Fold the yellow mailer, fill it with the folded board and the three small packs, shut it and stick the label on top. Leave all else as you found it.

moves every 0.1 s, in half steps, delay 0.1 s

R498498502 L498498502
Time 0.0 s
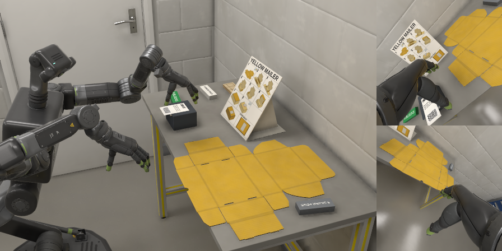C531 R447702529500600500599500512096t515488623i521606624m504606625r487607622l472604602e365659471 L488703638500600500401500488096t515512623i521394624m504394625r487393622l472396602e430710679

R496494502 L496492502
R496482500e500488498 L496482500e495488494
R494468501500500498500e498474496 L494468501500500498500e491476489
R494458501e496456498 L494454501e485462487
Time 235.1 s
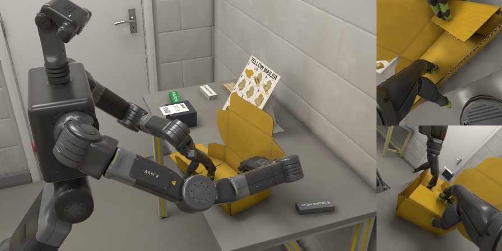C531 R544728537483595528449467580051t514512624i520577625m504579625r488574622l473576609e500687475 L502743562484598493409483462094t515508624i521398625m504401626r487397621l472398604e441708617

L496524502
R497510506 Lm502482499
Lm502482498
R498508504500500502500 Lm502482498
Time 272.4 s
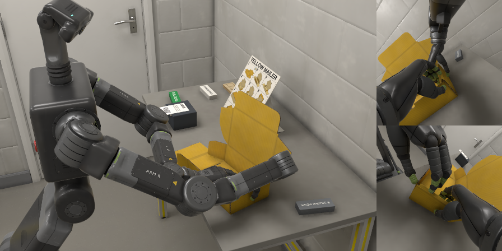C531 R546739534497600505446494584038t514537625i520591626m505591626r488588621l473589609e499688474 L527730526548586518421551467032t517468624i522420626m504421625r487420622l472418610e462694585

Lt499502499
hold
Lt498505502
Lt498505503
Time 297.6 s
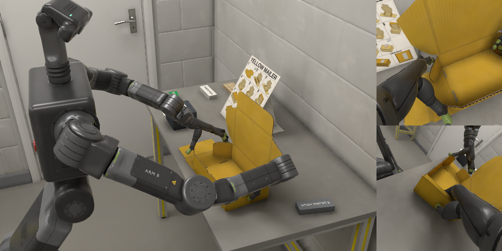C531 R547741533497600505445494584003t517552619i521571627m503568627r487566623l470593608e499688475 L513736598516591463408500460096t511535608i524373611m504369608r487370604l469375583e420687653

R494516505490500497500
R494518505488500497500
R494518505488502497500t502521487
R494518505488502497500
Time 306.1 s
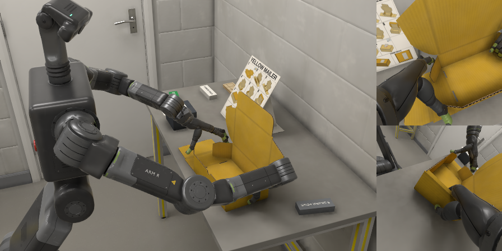C531 R547745533497600504446495584005t519549620i521572627m502567626r487564622l470593608e498689477 L513736598516591463408500460096t511535608i524373612m504369608r487370604l469375583e420687653

R496498498
R496496498
R496496500
R498496500
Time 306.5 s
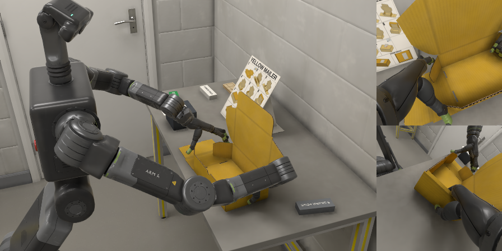C531 R547745533497600503446496584005t519549620i521572627m502567627r487565622l470593608e498690476 L514736598516591463408500460096t511535608i524373612m504369608r487370604l469375583e420687653

R498496500
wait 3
Rt500513495i500493499m502491499r500493500
Rt500519491
Rt501524487i499493499
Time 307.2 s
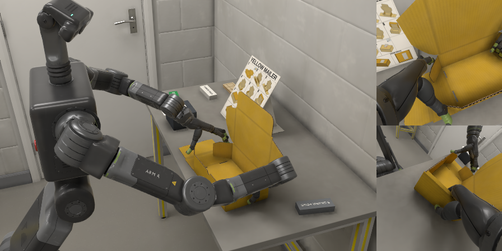C531 R546744533497600503446496584004t519549621i521570627m503566628r486563623l470593608e498690476 L513736598516591463408500460096t511535608i524373612m504369608r487370604l469375583e420687653

Rt501526484i499490497
Rt500527483m501491497r501494499
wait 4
R498502500
R498508500
R498512500
R498516500
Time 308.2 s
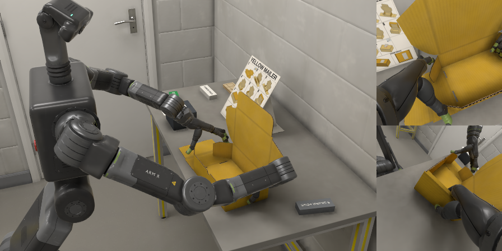C531 R547744533498600504445495584002t519550621i521569626m503566628r486564624l470593608e498690476 L513736598516591463408500460096t511535608i524373612m504369608r487370604l469375583e420687653

Rt497511493
Rt498513491m501493498
hold
Ri500492498m500495499r500496499
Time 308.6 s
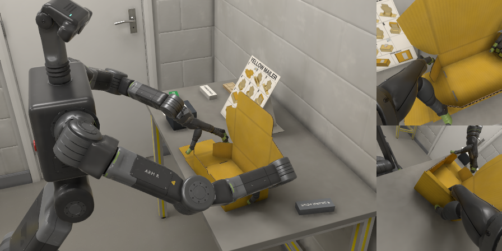C531 R546745533498600505445495584003t519548620i521568626m503565627r486562624l470593608e498690477 L513736598516591463408500460096t511535608i524373612m504369608r487370604l469375583e420687653

Ri500493498
Rt498515491 Li501502501
R500516498 L498496504i500501500
L497494508t500501500i500499500
L497492512t500501499i500499499
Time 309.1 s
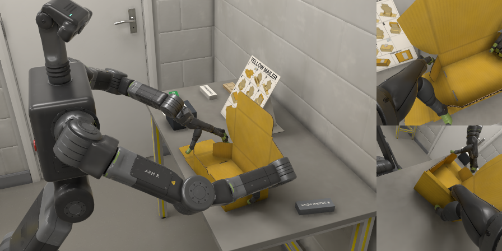C531 R546745534497600505445495584003t519548620i521567625m503564627r486562624l470593608e498690477 L513735598516591463408500460096t512535608i524373611m504369608r487370604l469375583e420686654

L499492514i500498498
hold
hold
R500516496
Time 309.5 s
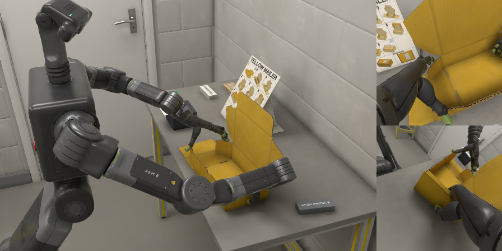C531 R546745534497600505445495584003t518548619i521567625m503564627r486562624l470593608e498690477 L513734601516591463408500460096t512536607i524370609m504369608r487370604l469375583e418685655

hold
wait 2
L500496500502498500500t504497503i498509506m500503503r500502503l501502503
L502494500504496500500t504492507i498515510m500509507r500508507l502507508
L502492498506496499500t503488509i498508505m500512510r500512510l503510511
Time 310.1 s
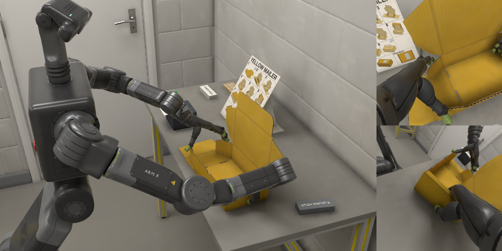C531 R546745534498600505445494584003t518548619i521567625m503564627r486562624l470593608e498690477 L513734601516592463408500460096t512535607i523372610m504370609r487370605l469375584e418685655

L502494498506496499500t501490507i499500499m500512509r500512509l502510510
Lt500502499m500512508r500512508l501511509
L502498500t500509493m500512507r500512507l500511508
Lm500512505r500512505l500510507
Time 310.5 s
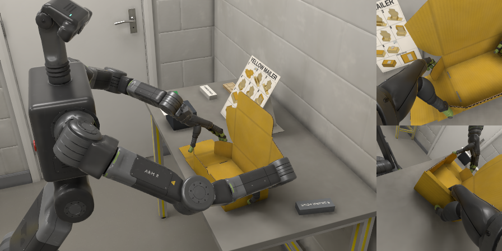C531 R546745534498600505445495584003t518548619i521567625m503564627r486562624l470593608e498690477 L513733601518593467409502458096t515526615i521378614m504385620r487385617l472388597e419686654

Lt500499500i500501500m500499499r500499499l500498499
Lt500492505i500504502m500497498
Lt500488507i500506503m500498498
Lt500491505
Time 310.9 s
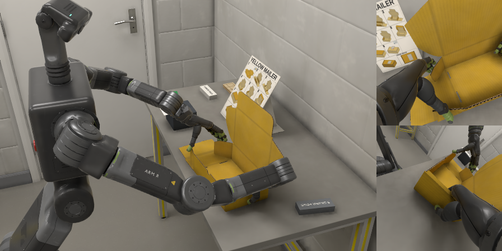C531 R546745534498600505445494584003t518548619i521567625m503564627r486562624l470593608e498690477 L513733601518593467410502457096t515530612i521379614m504389623r487389619l472392600e419686654

Li500506504m500504502r500501501l500501500
Lt500495502i500507504m500504502r500503502l500503502
Lt500494502i500508504m500505502r500504503l500504502
Lt500493503i500507504m500505502r500504502l500504503
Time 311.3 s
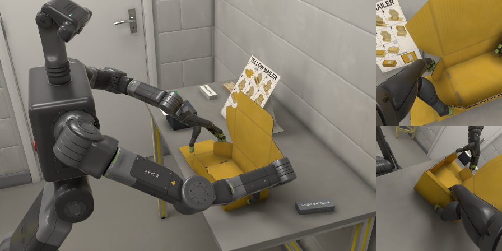C531 R546745534498600505445495584003t518548619i521567625m503564627r486562624l470593608e498690477 L513733601518593467410502457096t515521617i521384617m504393624r487389619l472392600e419686654

Lt499493503i500507504m500505502r500505501l500503502
Lt499493503i500507503m500504501r500504501l500503502
L502502500t499493502i501507503m500504500r500504500l500503502
R500518498 Lt500494502i501506503m500504500r500503500
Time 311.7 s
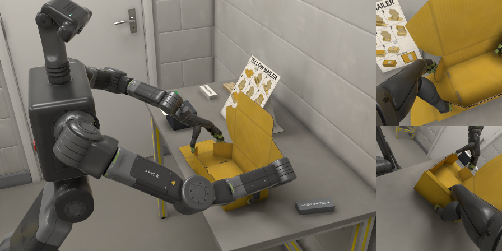C531 R546745534498600505445495584003t518548619i521567625m503564627r486562624l470593608e498690477 L513733601518593467410502457096t515514621i520391621m504399626r487395621l472397603e419686654

Lt500494502i501506503r500503500l500502501
Lt501494502m500503500r500503500l500502501
L502500500t501493502i500505502m500503500r500503500l500502501
Lt501493502i500505502r500503500l500502501
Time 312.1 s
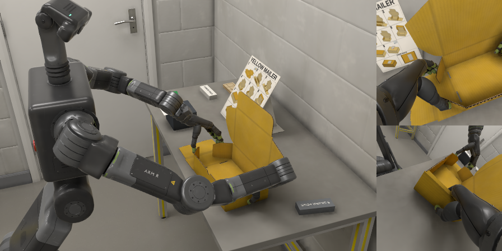C531 R546745534498600505445495584003t518548619i521567625m503564627r486562624l470593608e498690477 L513733601518593467410502457096t514510622i521395624m504403626r487399621l472400604e419686654

Li500505502m500502500
Lt501491503i500507503m500504500r500504500l500504502
Lt501486503i500513502m500510499r500507500l501506503
Lr500509500l501508503
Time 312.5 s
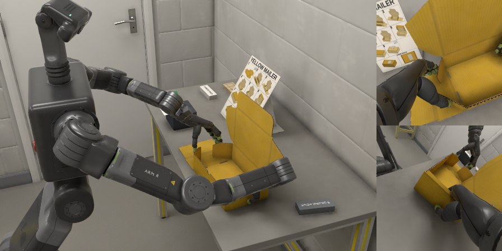C531 R546745534498600505445494584003t518548619i521567625m503564627r486562624l470593608e498690477 L513733601518593467410502457088t515506624i521398625m504407626r487403621l472402606e419686654

hold
Lt501491501i500504500m500503500r500505500l500504501
Li500504500m500503500
Lt501493500r500502500l500502500
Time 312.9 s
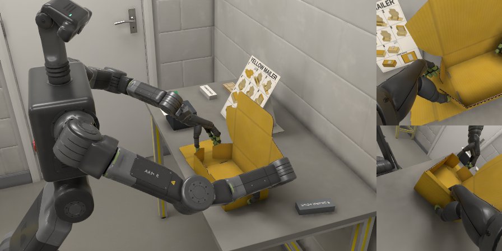C531 R546745534498600505445494584003t518548619i521567625m503564627r486562624l470593608e498690477 L513733601518593467410502457068t515495626i520409627m504416625r487412621l473411609e419686654

Lm500502500r500502500
Lt501495500i500503500m500502500r500502500l500501500
Lt501496500i501504500m500502500r500502500l500502500
Lt501495500m500502500r500502500
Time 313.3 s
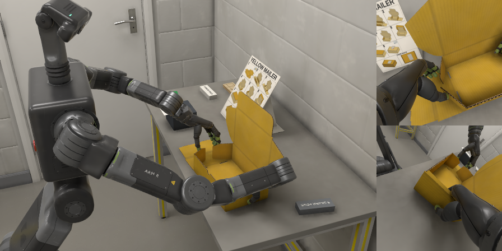C531 R546745534498600505445494584003t518548619i521567625m503564627r486562624l470593608e498690477 L513733601518593467410502457061t515490626i520411626m504419625r487415621l473413609e419686654

Lt501495499i500504500m500496500r500495500l500498500
Ll500494499
Lt501496499i500504499
Li501504499m500498500
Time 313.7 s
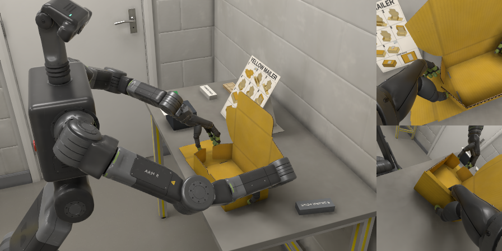C531 R546745534498600505445494584003t518548619i521567625m503564627r486562624l470593608e498690477 L513733601518593467410502457057t515487626i520414626m504416625r487412622l473411609e419686654

L504500498t501499499i501502499m500498500r500499500
L505500493502500502500t500506499i500497500m500496500r500499500l500499500
L513500489504500502500t500511499i500494500m500495500r500498500l500498500
L518500482506500501500t500511500i500493500m500495500
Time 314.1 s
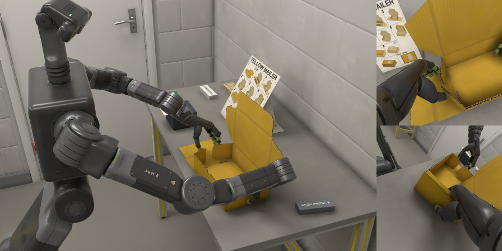C531 R546745534498600505445495584003t518548619i521567625m503564627r486562624l470593608e498690477 L513733601517593467410502457058t515487625i521416625m504413625r487410621l473408608e420686654

L521500472508500501500t501509500i501495500
L523500464510500503500t502505500i501496500
L522502458511500505500t503503500
L522502456511500505500e549506469
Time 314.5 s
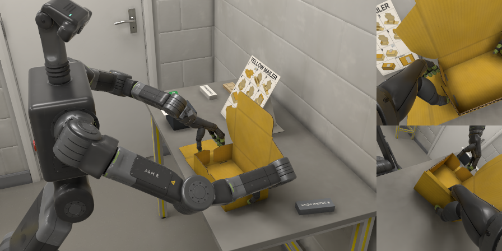C531 R546745534498600505445495584003t518548619i521567625m503564627r486562624l470593608e498690477 L516733597516595472410503457075t513499624i520409625m504409625r487409621l473408608e426688650

L520502454511500505500t503502500
L520502456513500505500i501499500
L520500458511502505500t502495500i501502500m500501500
L520500458511502505500t501489501i500505501m500503501
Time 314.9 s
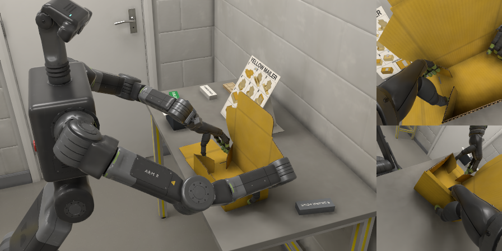C531 R546745534498600505445494584003t518548619i521567625m503564627r486562624l470593608e498690477 L520734589513597480410503457077t514500624i521407625m504409625r487409621l473408608e435689644

L520498458511500505500t501486500i500507500m500504500
L520500458513500505500t501492500m500502500
L520498460513500505500t501500500i500501500m500499500
L518498460513500505500t500506500i500497500
